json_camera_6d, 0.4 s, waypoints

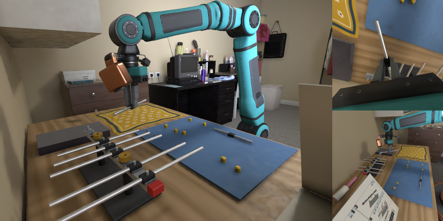R -115 -23 590, 3 96 27, 93 7 -36, 15. Base. Camera 303, -3 -96 -27
{"arm": {"position": [-0.115, -0.023, 0.590], "rotation": [0.367, -0.265, 0.892, 0.930, 0.070, -0.362], "gripper": 0.015}, "base": [0.000, 0.000, 0.000]}

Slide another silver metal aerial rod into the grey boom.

{"arm": {"position": [-0.208, 0.004, 0.526], "rotation": [0.752, -0.202, 0.628, 0.658, 0.184, -0.730], "gripper": 0.000}, "base": [0.000, 0.000, 0.000]}
